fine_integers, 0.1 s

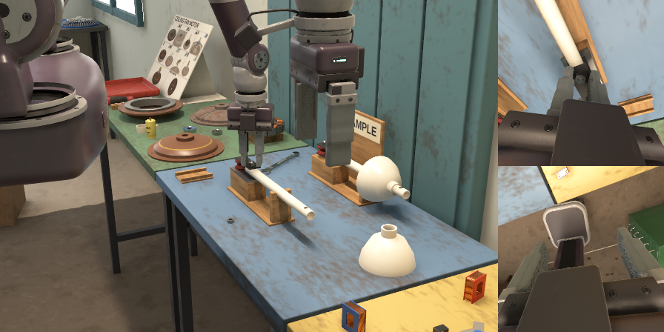R 397 -191 1134, 0 0 -100, 0 -100 0, 94. L 463 365 913, -1 -1 -100, -90 43 0, 22. Camera 125 -855 1368, 25 90 -35, 96 -27 -2
39666,-19128,113357,31399,3,-31,9400,46305,36511,91295,16692,-26506,37,2158

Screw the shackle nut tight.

39654,-19128,113358,31405,3,-16,9400,46307,36545,91292,22793,-21488,67,2158
